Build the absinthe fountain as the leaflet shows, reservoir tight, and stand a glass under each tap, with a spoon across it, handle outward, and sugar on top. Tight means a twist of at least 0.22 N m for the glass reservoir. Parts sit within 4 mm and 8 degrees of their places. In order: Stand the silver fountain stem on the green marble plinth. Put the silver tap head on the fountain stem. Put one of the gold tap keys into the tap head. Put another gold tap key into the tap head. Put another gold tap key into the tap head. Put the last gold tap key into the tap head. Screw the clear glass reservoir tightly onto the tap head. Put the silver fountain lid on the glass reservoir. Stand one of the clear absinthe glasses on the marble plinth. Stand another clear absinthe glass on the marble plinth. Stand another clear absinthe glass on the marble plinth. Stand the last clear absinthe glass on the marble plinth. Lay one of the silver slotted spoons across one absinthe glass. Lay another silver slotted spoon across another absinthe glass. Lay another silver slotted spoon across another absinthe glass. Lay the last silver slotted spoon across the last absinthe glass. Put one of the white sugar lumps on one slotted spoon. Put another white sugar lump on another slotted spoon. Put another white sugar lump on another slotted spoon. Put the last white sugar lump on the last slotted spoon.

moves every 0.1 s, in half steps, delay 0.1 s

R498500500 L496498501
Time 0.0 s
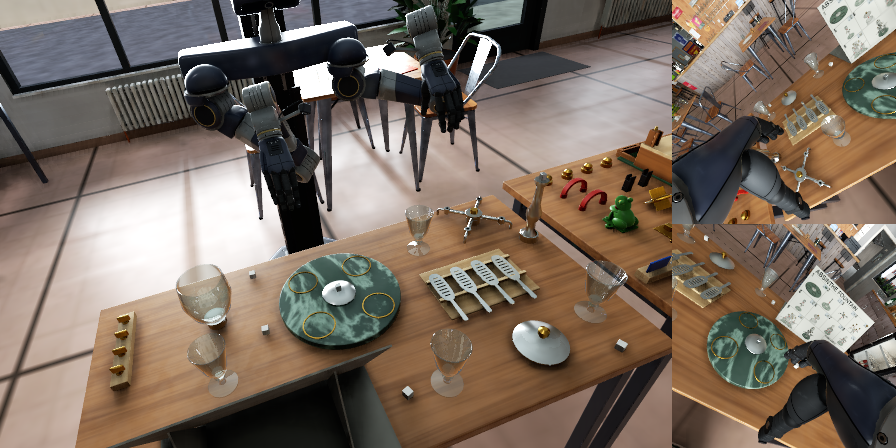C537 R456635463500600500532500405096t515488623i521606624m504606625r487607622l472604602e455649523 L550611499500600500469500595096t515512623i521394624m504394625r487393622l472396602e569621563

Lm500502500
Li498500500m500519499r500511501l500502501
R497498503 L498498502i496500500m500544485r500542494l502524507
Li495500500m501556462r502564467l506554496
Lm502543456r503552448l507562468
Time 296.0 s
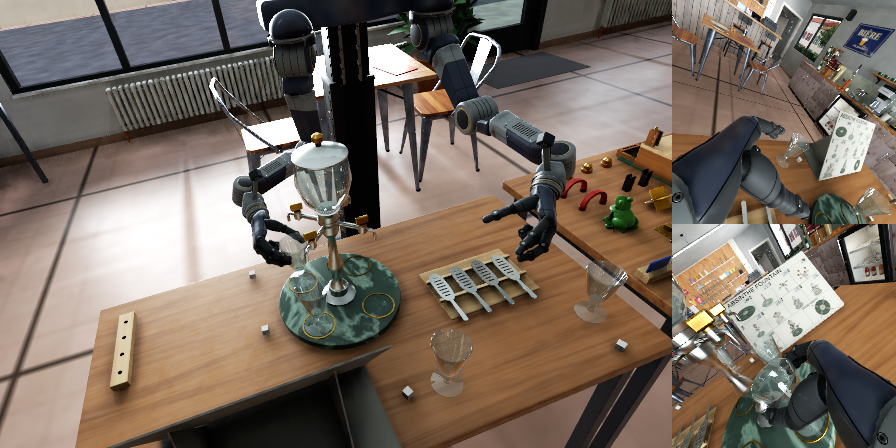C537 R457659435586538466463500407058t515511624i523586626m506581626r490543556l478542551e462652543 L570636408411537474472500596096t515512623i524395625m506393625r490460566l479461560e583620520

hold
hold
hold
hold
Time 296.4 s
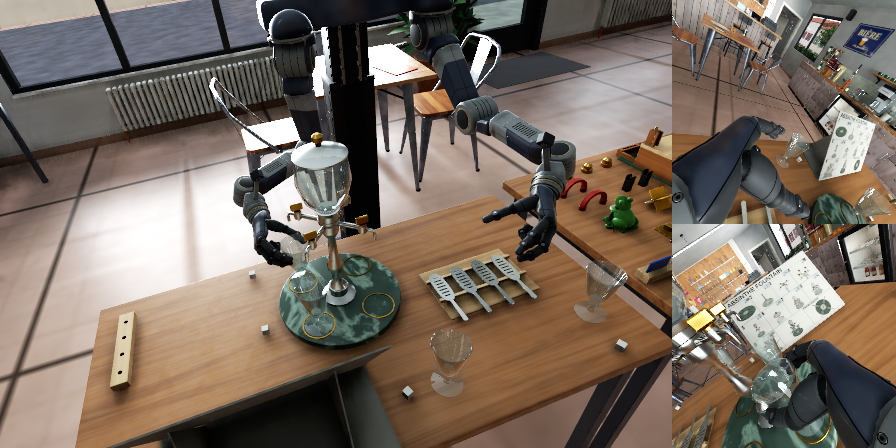C537 R458659435586538466463500407058t515511624i523586626m506581626r490543556l478542551e462652543 L570636408411537474472500596096t515512623i524395625m506393625r490460566l479461560e583620520

hold
hold
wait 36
R498500502
R498502500
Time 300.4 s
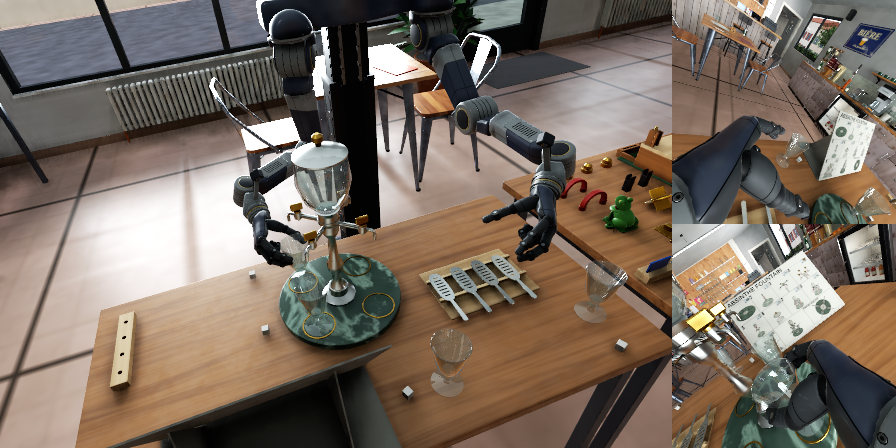C537 R458659435586538466463500407058t515511624i523586626m506581626r490543556l478542551e462652543 L570636408411537474472500596096t515512623i524395625m506393625r490460566l479461560e583620520

R498504500
R500504500
R500504502
R500504502
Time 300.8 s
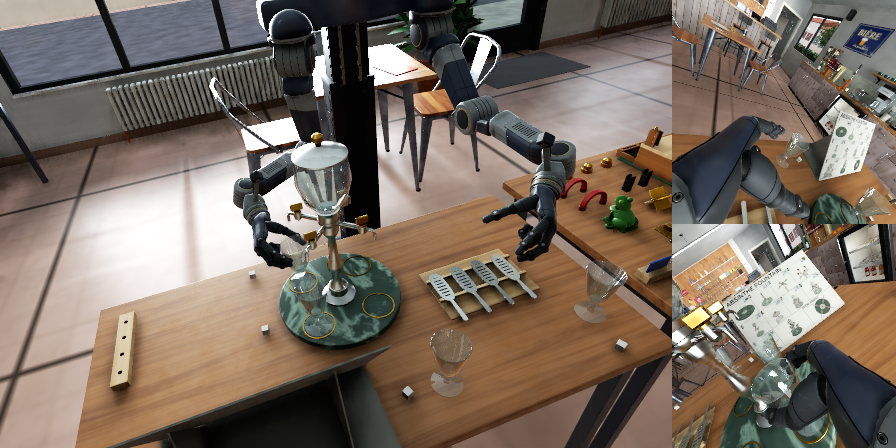C537 R457660434586538466463500407058t515511624i523586626m506581625r490543556l478542551e462652542 L570636408411537474472500596096t515512623i524395625m506393625r490460566l479461560e583620520

R500504502
R500502502
hold
hold
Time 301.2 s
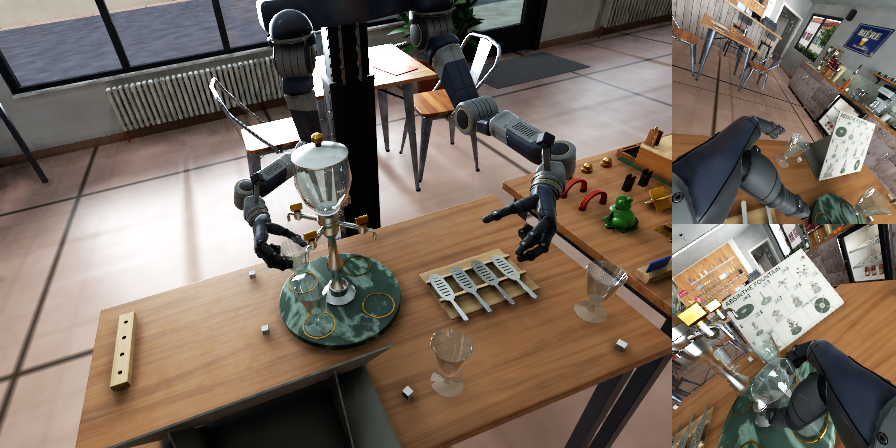C537 R457661434586538466463500407058t515511624i523586626m506581626r490543556l478542551e462652543 L570636408411537474472500596096t515512623i524395625m506393625r490460566l479461560e583620520

hold
hold
hold
R500498502
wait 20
Rt500511499m500493499
Rt500505500i500498500m500497500
Rt500499500i500501500m500501500
Rt501498500i500502500m500502500
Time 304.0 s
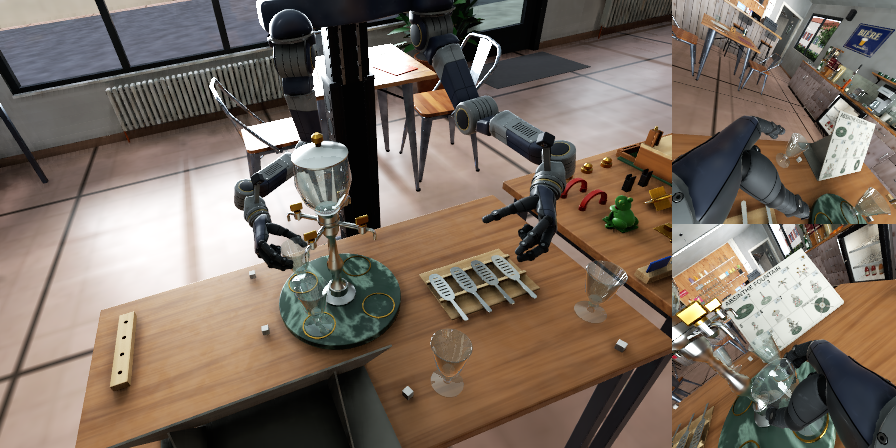C537 R457661434586538466463500407058t514510624i523586626m506582626r490543556l478542551e462652543 L570636408411537474472500596096t515512623i524395625m506393625r490460566l479461560e583620520

Rt501497500i500503500m500503500
R500500502t501497500i500504500m500504500
Rt500491500i500509500m500510500r500499502l500499501
Rt500484500i500512500m500518500r500497504l501497503
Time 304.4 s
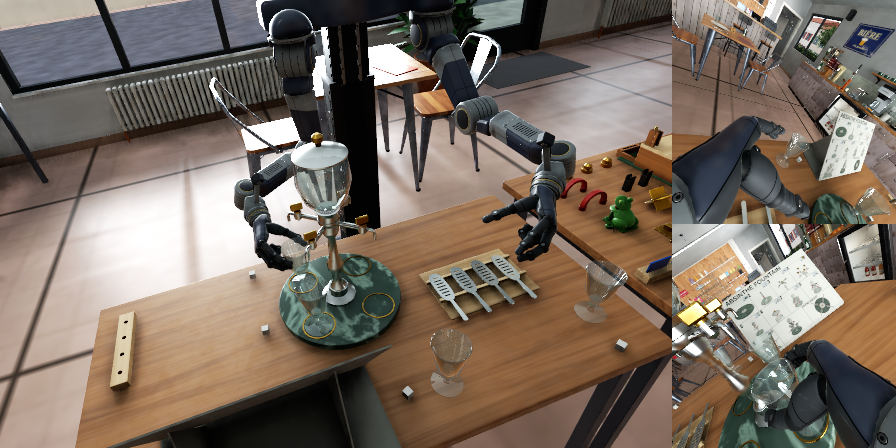C537 R458661434586538466463500407064t515508624i523589626m506584626r490543556l478542551e462652543 L570636408411537474472500596096t515512623i524395625m506393625r490460566l479461560e583620520

Rt500484499i500511499m500517499r500498506l501498505
Ri500506499m500511499r500499505
Ri500502499r500499504l500500502
Rr501499503l500500502
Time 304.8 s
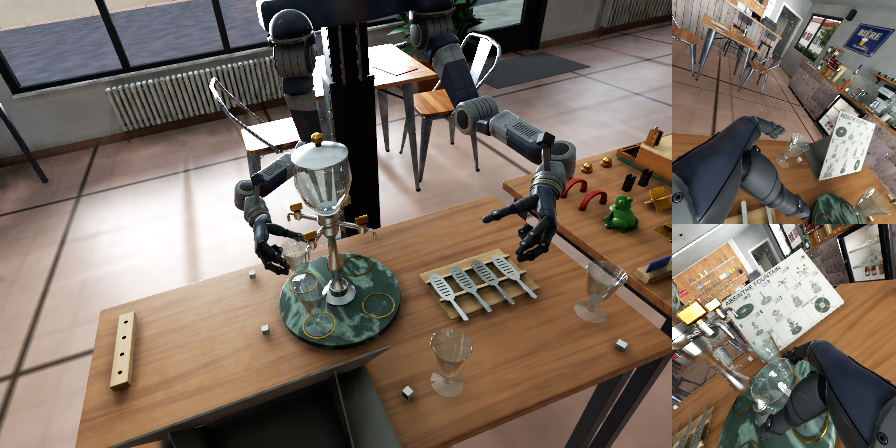C537 R458661434586538466463500407096t515491624i523600626m506603625r490540562l479539556e462652543 L570636408411537474472500596096t515512623i524395625m506393625r490460566l479461560e583620520

Ri501504499r500500502
Rr500500502
Rl500500502
Rr500500501
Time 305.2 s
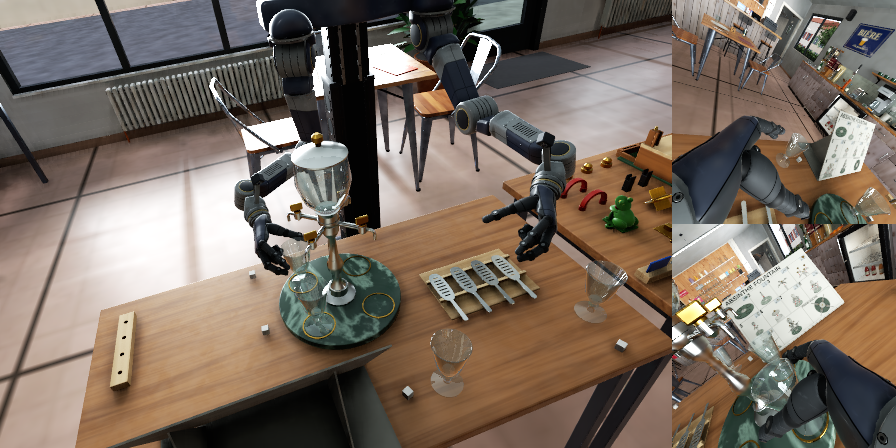C537 R458661434586538466463500407096t515489624i524603625m506604625r490540565l478539558e462652543 L570636408411537474472500596096t515512623i524395625m506393625r490460566l479461560e583620520

hold
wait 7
R493498506
R483500508
R470498513
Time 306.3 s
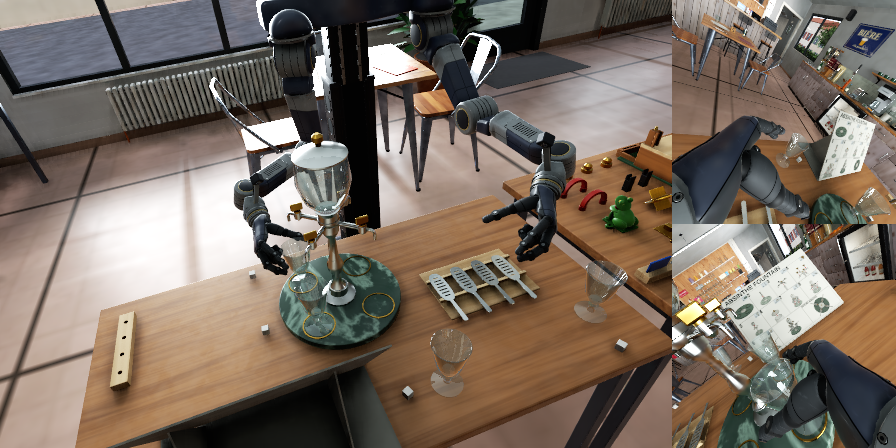C537 R456661435586538466463500407096t515489624i524604625m506604625r490540566l478539559e462652543 L570636408411537474472500596096t515512623i524395625m506393625r490460566l479461560e583620520

R459498519
R452494523
R450490525500502500500
R446486526500504500500
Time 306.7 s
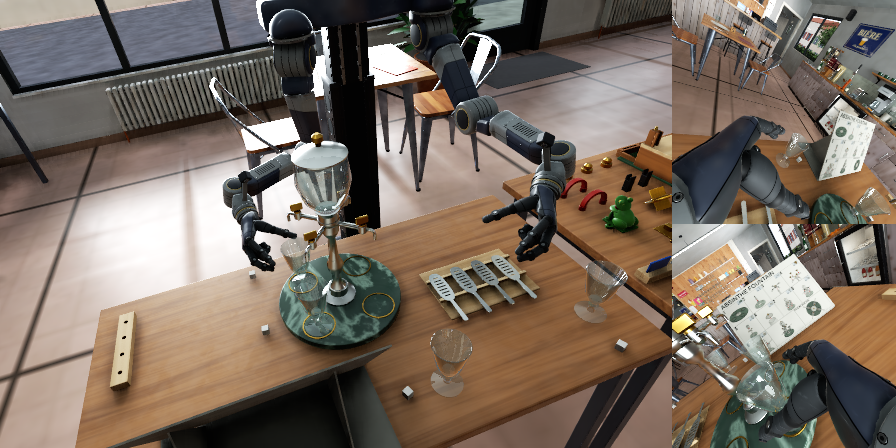C537 R447661439586538465463500407096t515489624i524604625m506604625r490540566l478539559e462651540 L570636408411537474472500596096t515512623i524395625m506393625r490460566l479461560e583620520

R443480529500504500500
R442472533500506500500
R442466535500508500500
R442462537500508500500
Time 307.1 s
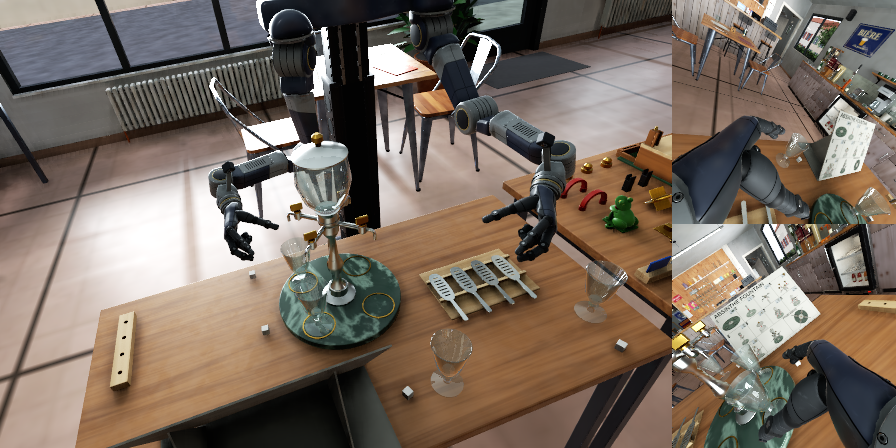C537 R435656445584538462459500409096t515489624i524604625m506604625r490540566l478539559e461651537 L570636408411537474472500596096t515512623i524395625m506393625r490460566l479461560e583620520

R440460537500508500500
R440462537500510500500
R438462536498510500500
R442464535498508500500
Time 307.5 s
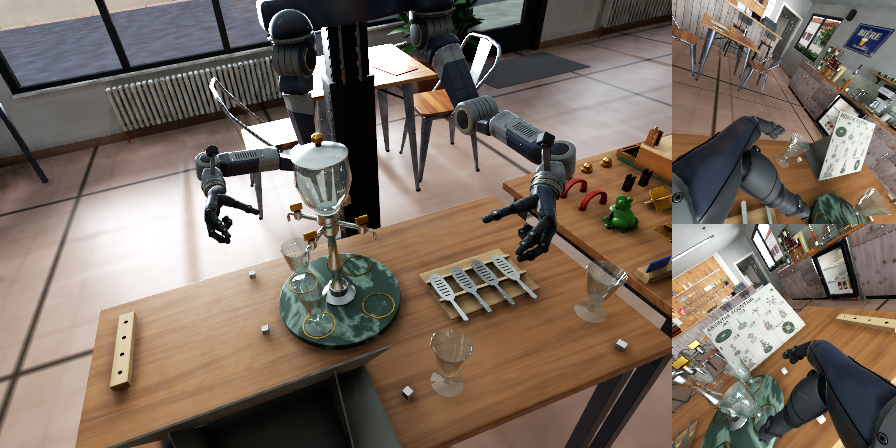C537 R423649451582538456453500412096t515489624i524604625m506604625r490540566l478539559e459651532 L570636408411537474472500596096t515512623i524395625m506393625r490460566l479461560e583620520

R447468532500506500500
R462476522500506500500
R477484515
R490490508
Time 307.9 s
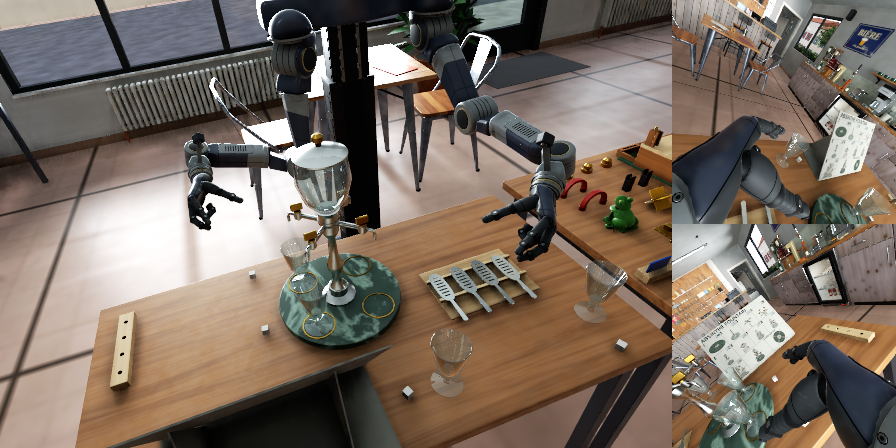C537 R411642458579537451448499415096t515489624i524604625m506604625r490540566l478539559e454649527 L570636408411537474472500596096t515512623i524395625m506393625r490460566l479461560e583620520

R497496503500500500500
hold
hold
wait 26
B502500500
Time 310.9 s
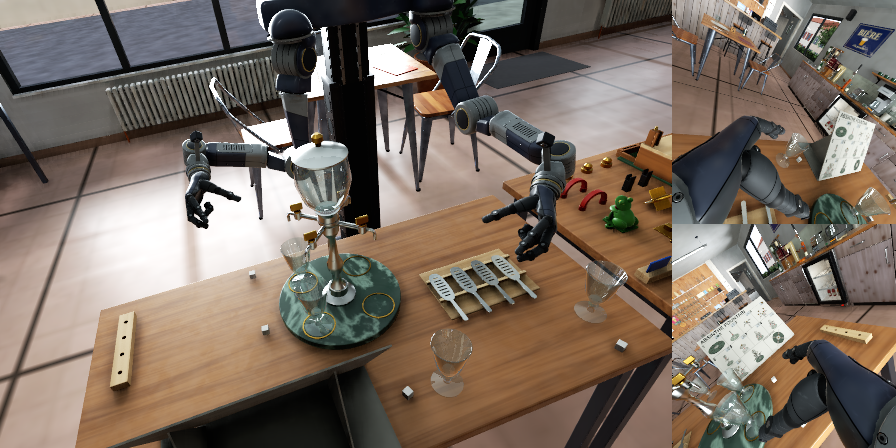C537 R411642458579537451448499415096t515489624i524604625m506604625r490540566l478539559e453649526 L570636408411537474472500596096t515512623i524395625m506393625r490460566l479461560e583620520

B509500500
R502498502 B521500500
B533500500
L503504493 B543500500
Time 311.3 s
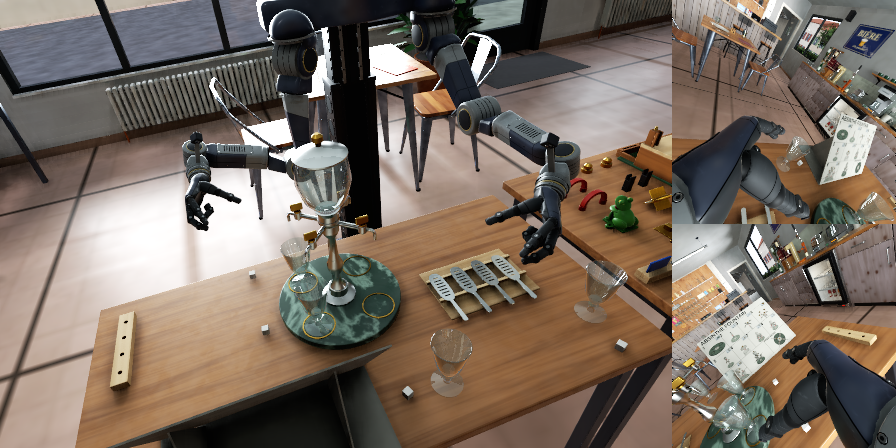C537 R412641453579537451447499415096t515489624i524604625m506604625r490540566l478539559e454649522 L572635403411537473472500596096t515512623i524395625m506393625r490460566l479461560e584620516

B548500500
B550500500
B548500500
B542500500
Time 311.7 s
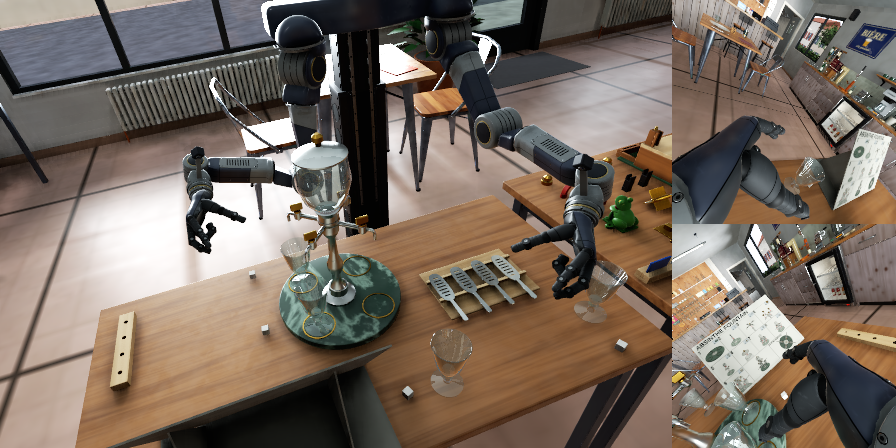C537 R419642432579538451448500415096t515489624i524604625m506604625r490540566l478539559e461649503 L579636382411537474472500596096t515512623i524395625m506393625r490460566l479461560e591620497

B534500500
B523500500
B511500500
hold
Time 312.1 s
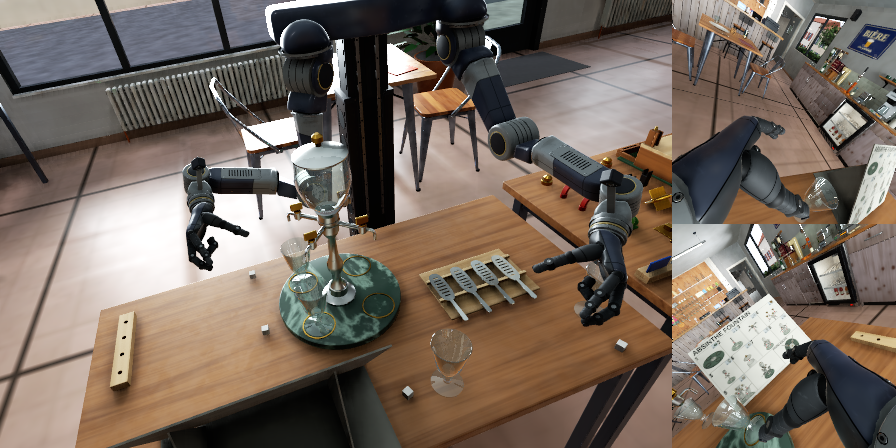C537 R423642420579538451448500415096t515489624i524604625m506604625r490540566l478539559e465649488 L583636369411537474472499596096t515512623i524395625m506393625r490460566l479461560e595620483

hold
hold
hold
hold
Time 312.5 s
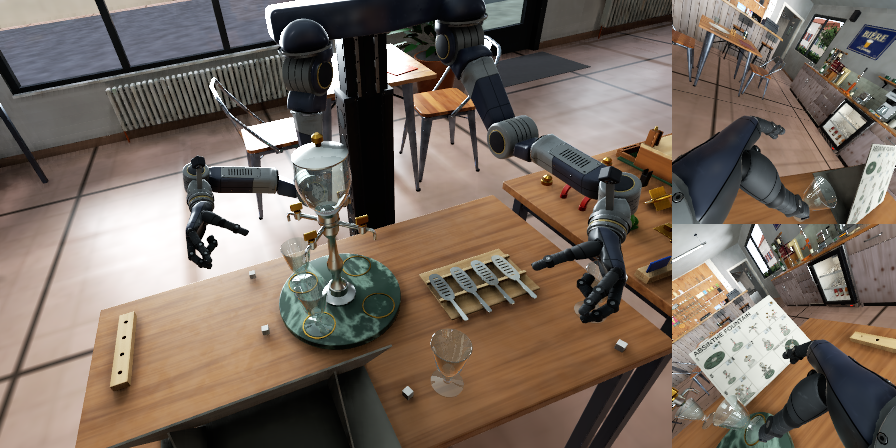C537 R423641421579537451447499415096t515489624i524604625m506604625r490540566l478539559e465649488 L583635371411537474472500596096t515512623i524395625m506393625r490460566l479461560e596620482

hold
hold
hold
hold
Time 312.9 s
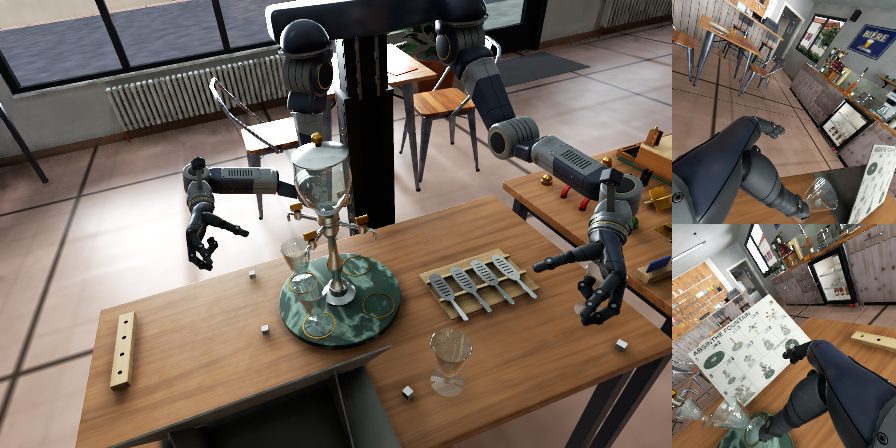C537 R423642420579537451448499415096t515489624i524604625m506604625r490540566l478539559e465649488 L583635370411537474472500596096t515512623i524395625m506393625r490460566l479461560e596620482

hold
hold
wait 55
L493506504500498500500
L485516505500496500500
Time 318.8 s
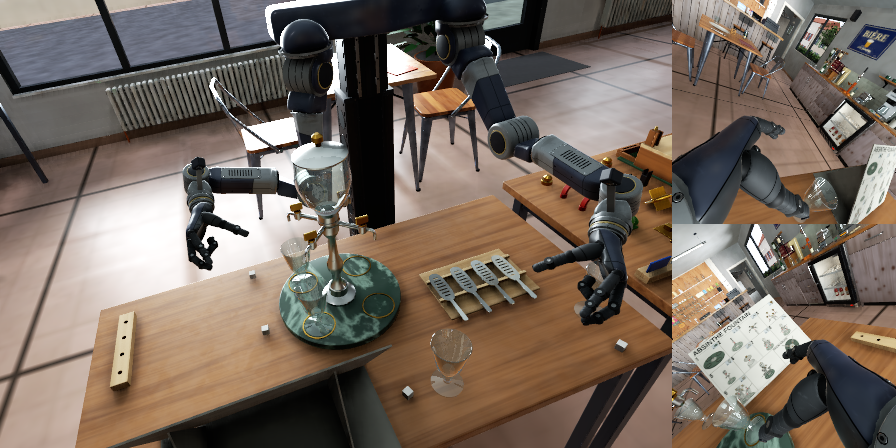C537 R423642420579537451448499415096t515489624i524604625m506604625r490540566l478539559e465649488 L583635370411537474472500596096t515512623i524395625m506393625r490460566l479461560e596620482

L471532508500492500500
L459546509500488500500
L449556509500486500500
L446558507498484500500
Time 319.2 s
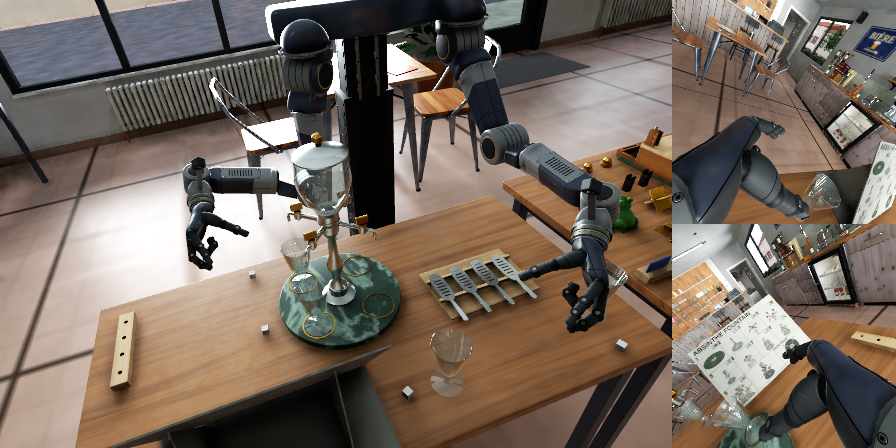C537 R423642420579537451448499415096t515489624i524604625m506604625r490540566l478539559e465649488 L577642371413538469466500594096t515512623i524395625m506393625r490460566l479461560e591627486

L444560508498484500500
L445558510500484500500
L446556507500484500500
L446554505500486500500
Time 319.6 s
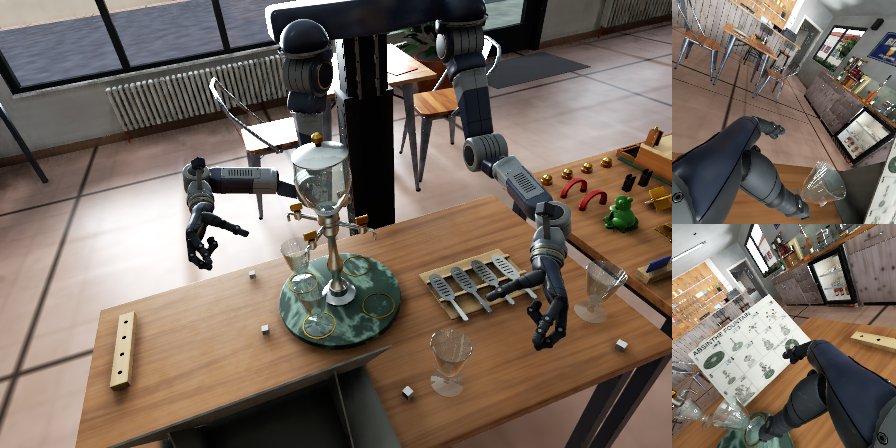C537 R423642420579537451448499415096t515489624i524604625m506604625r490540566l478539559e465649488 L565655371417538459455500589096t515512623i524395625m506393625r490460566l479461560e582635493

L448548505500488500500
L449540501500488500500
L451524492
L456510487500496500500
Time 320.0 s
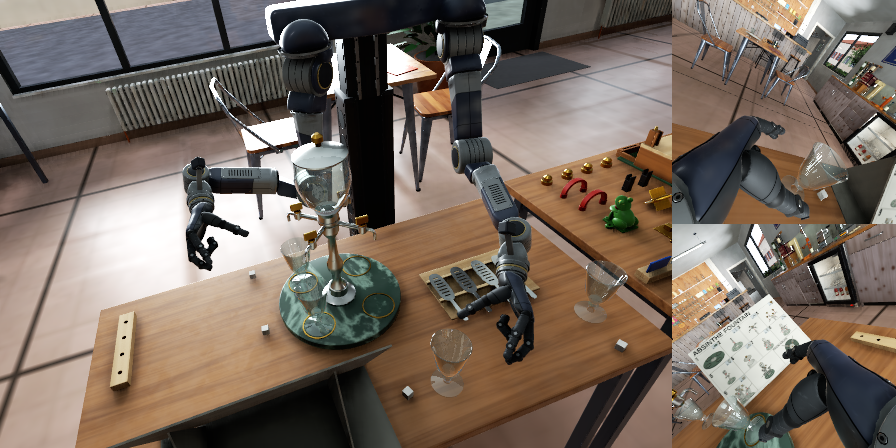C537 R423642420579537451448499415096t515489624i524604625m506604625r490540566l478539559e465649488 L554666371422538451447500585096t515512623i524395625m506393625r490460566l479461560e575638496

L459498480
L459492478
L462490477
L467492480
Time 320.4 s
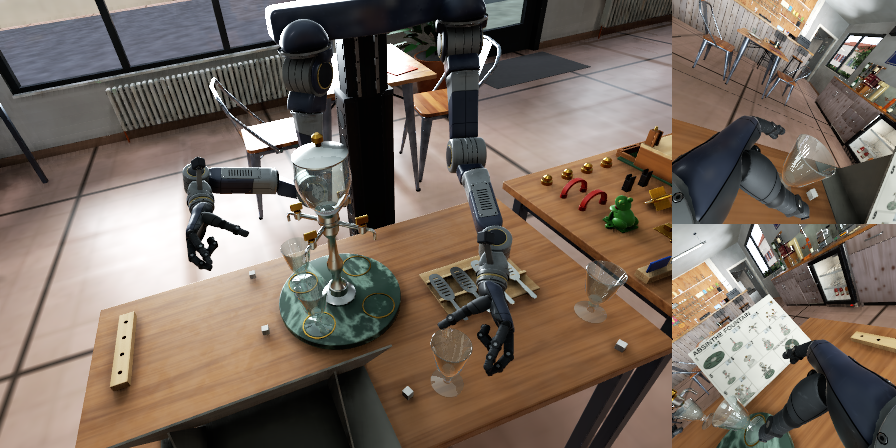C537 R423642420579537451448499415096t515489624i524604625m506604625r490540566l478539559e465649488 L544667367422538449445500584096t515512623i524395625m506393625r490460566l479461560e570635492

L475492487
L486492493
L494494499
hold
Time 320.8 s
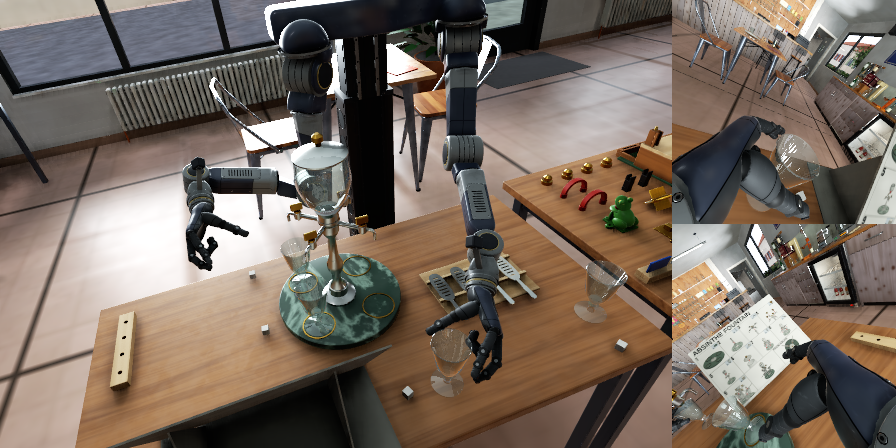C537 R423642420579537451448499415096t515489624i524604625m506604625r490540566l478539559e465649488 L538666363422538449445500584096t515512623i524395625m506393625r490460566l479461560e567631487

hold
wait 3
L503496503
hold
hold
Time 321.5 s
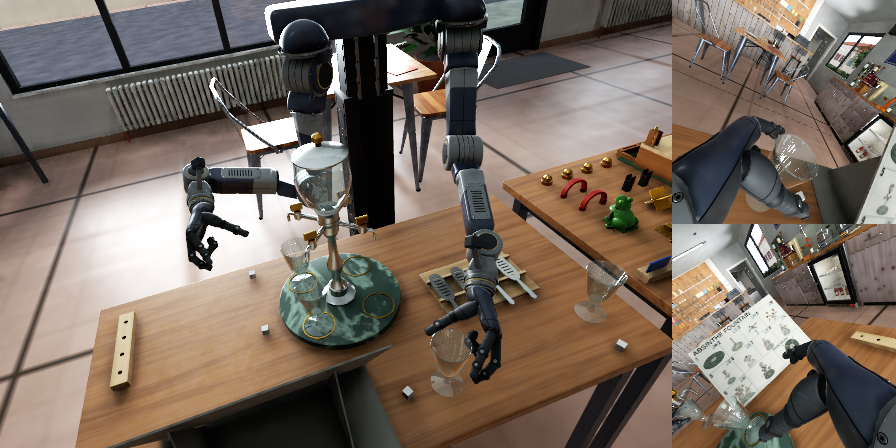C537 R423642420579537451448499415096t515489624i524604625m506604625r490540566l478539559e465649488 L538666363422538449445500584096t515512623i524395625m506393625r490460566l479461560e567631487

L502498502
hold
hold
L501496504
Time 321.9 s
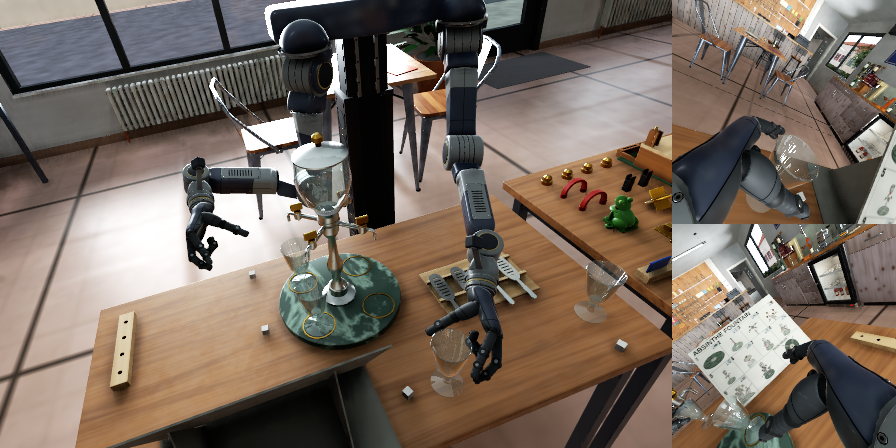C537 R423642420579537451448499415096t515489624i524604625m506604625r490540566l478539559e465649488 L538666363422538449445500584096t515512623i524395625m506393625r490460566l479461560e567631487

hold
hold
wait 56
Lt500490502i500506501m500506501
Li500506501
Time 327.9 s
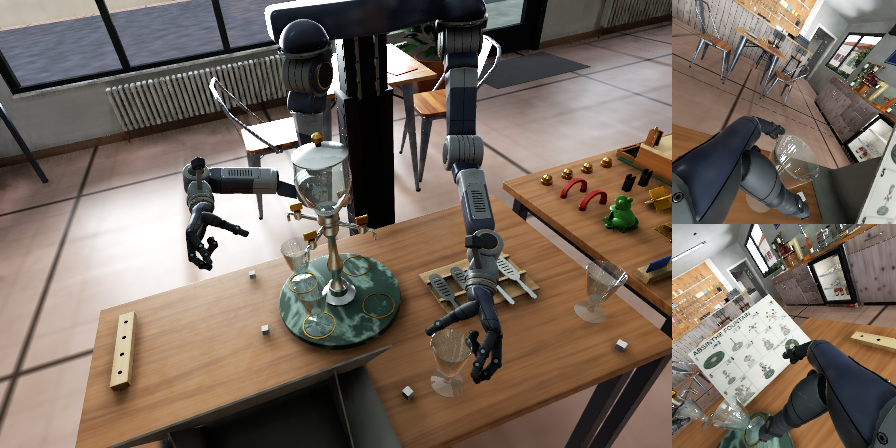C537 R423642420579537451448499415096t515489624i524604625m506604625r490540566l478539559e465649488 L538666363423538449445500584096t515512623i524395625m506394625r490460566l479461560e567631487

Li500504500m500505500
Lt500495500i500498499m500504500
Li500496498m500504500
Lt500497500i500495498m500505500
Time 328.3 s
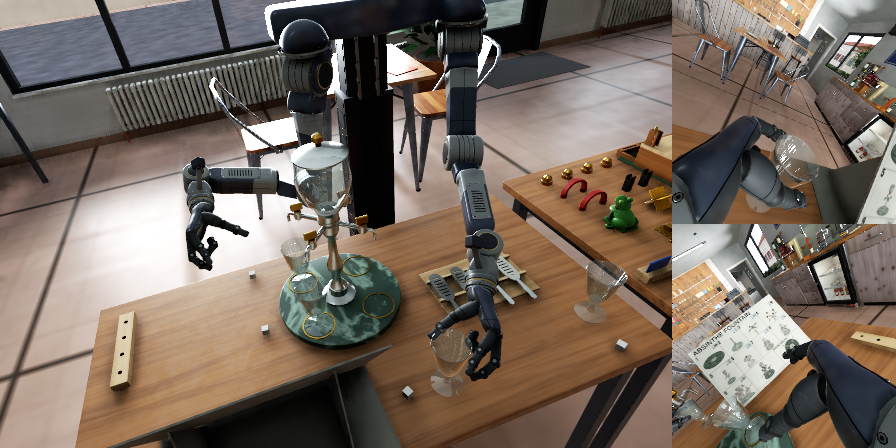C537 R423642420579537451448499415096t515489624i524604625m506604625r490540566l478539559e465649488 L538666363423538449445500584084t515501625i523405627m506400626r490460566l479461560e567631487

Lt500496500i501491498m500504500
Lt500496500m500504500
Lt500496500m500505500
Lt500496500i500496499
